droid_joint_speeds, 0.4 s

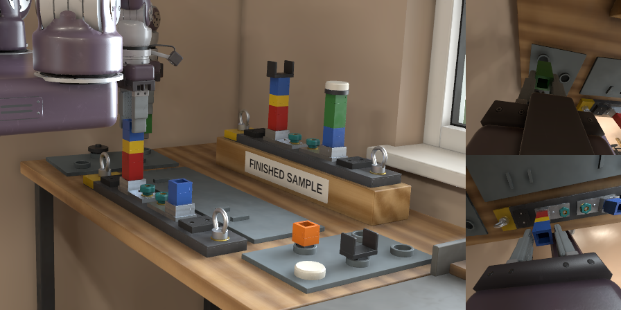R joints -51 32 22 99 0 27 52, 305 114 159, 0 0 -100, -1 -100 0, 44. L joints 31 57 19 54 0 49 -36, 512 460 126, 0 0 -100, -9 -100 0, 32. Torso joints 766. Base. Camera -398 -1258 448, 56 80 -22, 83 -56 4

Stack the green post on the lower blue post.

[0.03, -0.14, -0.03, 0.08, 0.00, 0.09, -0.03, 0.54, -0.03, -0.21, 0.04, 0.15, 0.00, 0.02, 0.03, 1.00, 0.000, 0.000, 0.000, 0.000]
